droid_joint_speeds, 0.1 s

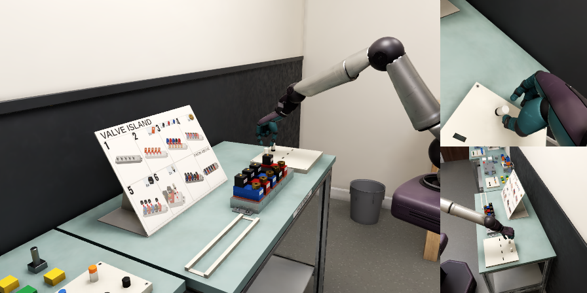R joints -28 36 -22 81 36 32 -34, 660 176 78, 0 0 -100, 92 39 0, 17, tips 15 25 124, 15 70 126, 6 43 74, -10 40 66, -21 39 59. Torso joints 549. Base. Camera -296 1109 472, 77 -56 -29, -60 -80 -3

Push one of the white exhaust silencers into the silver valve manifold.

[-0.01, 0.09, -0.01, 0.07, 0.19, -0.12, -0.18, 0.82, 0.000, 0.000, 0.000, 0.000, 0.000, 0.000, 0.000, 0.000, 0.000, 0.000, 0.000, 0.000, 0.000, 0.000, 0.000, 0.003, 0.000, 0.000, 0.00]
